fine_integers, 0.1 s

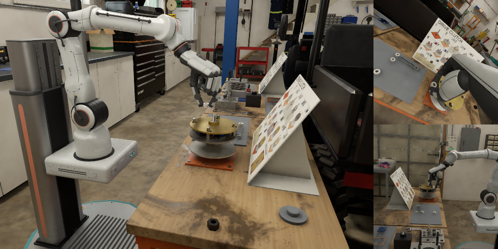R 542 21 161, 3 1 -100, 100 -1 3, 6, tips 21 47 176, 23 86 178, 9 64 89, -14 61 80, -31 60 72. Base. Camera 718 -954 419, -23 91 -33, 97 25 1
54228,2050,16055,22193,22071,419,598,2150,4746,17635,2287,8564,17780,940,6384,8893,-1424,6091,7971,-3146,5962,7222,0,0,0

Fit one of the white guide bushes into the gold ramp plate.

53368,-2466,16678,22274,22127,153,0,2252,5773,17367,2324,7706,17533,934,6341,8911,-1455,6086,7966,-3103,5970,7244,-1,1,-1
